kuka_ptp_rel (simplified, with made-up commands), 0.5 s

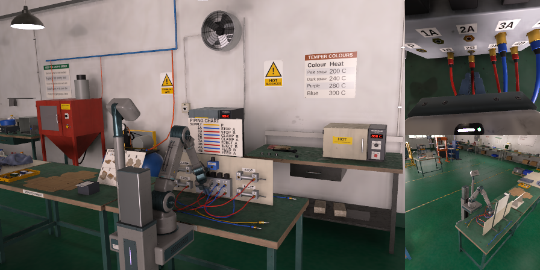R joints 3 24 7 121 -39 6 40, 593 22 878, 50 0 -87, 0 -100 0, 9. Torso joints 455. Base. Camera -1316 -1062 1625, 85 50 -16, 50 -87 -3

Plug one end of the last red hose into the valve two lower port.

PTP_REL {A1 1.70, A2 2.12, A3 2.00, A4 -3.35, A5 0.60, A6 1.67, A7 -1.29}
GRIP(9.5)
